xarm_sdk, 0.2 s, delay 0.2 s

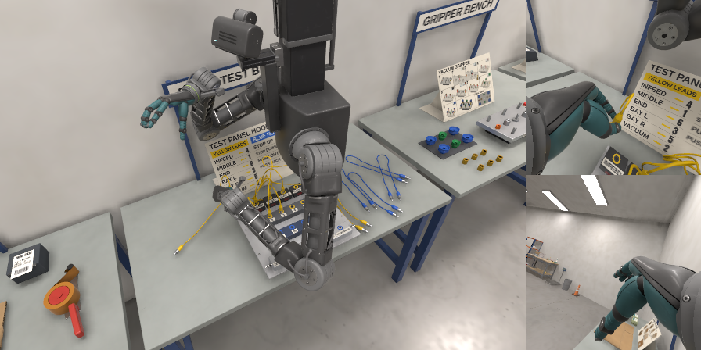R 439 59 617, 47 60 -65, 63 28 72, 96, tips 15 -12 123, 21 106 124, 4 106 125, -13 107 122. L 296 -68 187, -40 -59 -70, -83 56 -1, 1, tips 16 -36 124, 17 -60 125, 7 -45 63, -10 -43 56. Base. Camera 331 868 1109, -14 -72 -68, -96 27 -9
right.set_servo_cartesian([439.3, 58.5, 616.7, 131.8, -14.0, 129.4])
right.set_gripper_position(850)
right.move_thumb(15.0, -12.0, 123.1)
right.move_index(21.1, 105.7, 124.2)
right.move_middle(4.0, 106.2, 125.3)
right.move_ring(-12.5, 106.7, 121.6)
left.set_servo_cartesian([295.6, -67.5, 186.6, -179.6, -45.2, -124.5])
left.set_gripper_position(10)
left.move_thumb(15.6, -36.3, 124.3)
left.move_index(16.7, -60.3, 125.5)
left.move_middle(6.7, -44.7, 62.7)
left.move_ring(-10.2, -43.0, 55.7)
base.move(0.0, 0.0, 0.0)

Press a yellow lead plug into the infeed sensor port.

right.set_servo_cartesian([439.1, 58.4, 616.5, 131.8, -14.0, 129.4])
left.set_servo_cartesian([260.7, -76.2, 110.5, -180.1, -52.1, -125.2])
left.set_gripper_position(2)
left.move_thumb(17.4, -51.2, 119.4)
left.move_index(18.6, -45.0, 120.2)
left.move_middle(6.7, -44.5, 62.9)
left.move_ring(-10.2, -43.0, 55.6)
